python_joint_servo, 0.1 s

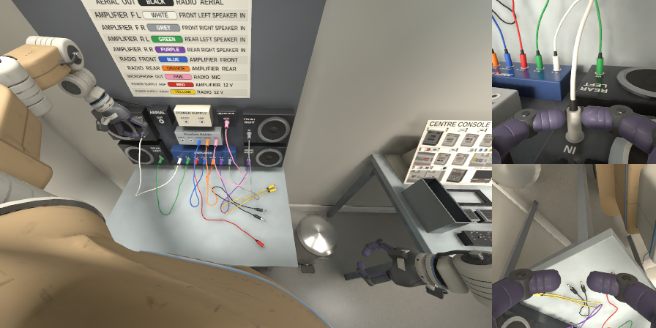R joints 73 59 -100 121 -47 -12 -22, 316 -216 171, 12 42 -90, -96 27 0, 20, tips 0 -19 130, 0 18 131. L joints 95 69 -100 38 -84 23 -5, 364 623 271, 21 -23 -95, -39 87 -30, 12, tips 0 14 129, 0 -14 130. Torso joints 592. Base. Head 26 50. Camera 87 35 716, 57 28 -77, 43 -90 0
right.servo_j([1.268, 1.026, -1.739, 2.107, -0.821, -0.209, -0.388])
right.gripper.move(0.020)
right.move_thumb(0.000, -0.019, 0.130)
right.move_index(0.000, 0.018, 0.131)
left.servo_j([1.661, 1.197, -1.742, 0.662, -1.467, 0.403, -0.083])
left.gripper.move(0.012)
left.move_thumb(0.000, 0.014, 0.129)
left.move_index(0.000, -0.014, 0.130)
torso.move(0.592)
base.move(0.000, 0.000, 0.000)
head.move(0.450, 0.880)

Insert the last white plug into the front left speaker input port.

right.servo_j([1.269, 1.031, -1.727, 2.112, -0.832, -0.205, -0.383])
left.servo_j([1.852, 1.337, -1.839, 1.092, -1.480, 0.293, 0.149])
left.gripper.move(0.019)
left.move_thumb(0.000, 0.018, 0.129)
left.move_index(0.000, -0.018, 0.131)
torso.move(0.589)
